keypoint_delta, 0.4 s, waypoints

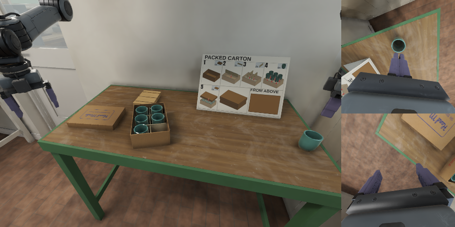R -466 281 458, 0 100 0, 82 0 57, 94. L 531 314 442, 0 100 1, -67 0 -74, 4. Base. Camera 484, -1 57 82, 100 2 0

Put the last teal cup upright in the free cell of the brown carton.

R500553500 L500553500497499496503499503 B500500500
